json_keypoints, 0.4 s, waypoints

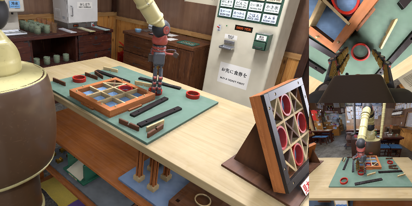R 679 -152 46, -1 0 -100, 71 71 0, 82. Base. Camera -249 -889 507, 71 56 -42, 65 -76 8
{"arm": {"points": [679.7, -151.7, 166.4, 642.7, -187.8, 46.6, 715.0, -115.4, 46.2]}, "base": [0.0, 0.0, 0.000]}

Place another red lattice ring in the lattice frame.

{"arm": {"points": [680.4, -151.4, 164.4, 650.8, -179.6, 44.8, 706.8, -123.5, 44.0]}}
